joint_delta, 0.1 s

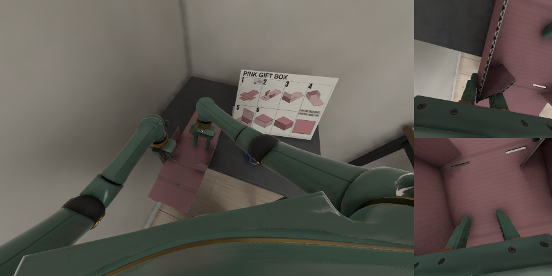R joints 47 0 -40 50 83 -119 -78, 465 -51 867, -29 18 -94, 52 85 0, 50. L joints 32 13 -42 90 75 -128 58, 431 109 889, 1 -2 -100, -50 -87 2, 21. Torso joints 436. Base. Camera 105 -13 1461, 56 -11 -82, -19 -98 0

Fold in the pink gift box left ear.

R496500498489492514485501 L515487493476499492504496 B500500500
